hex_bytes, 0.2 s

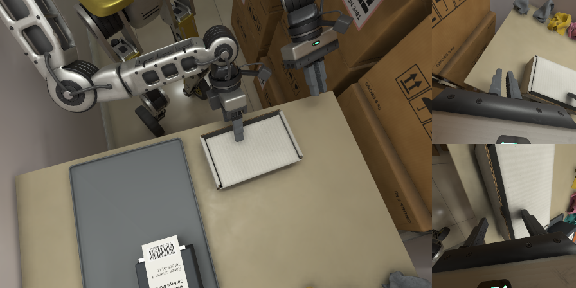R 47 583 213, 17 87 -47, 29 -50 -81, 73. L 244 518 283, 38 64 -66, -87 0 -50, 11. Base. Camera 642, 1 96 27, 100 -1 0

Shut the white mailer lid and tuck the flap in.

7FC8017C3800800800564800800800800800800E63800800800
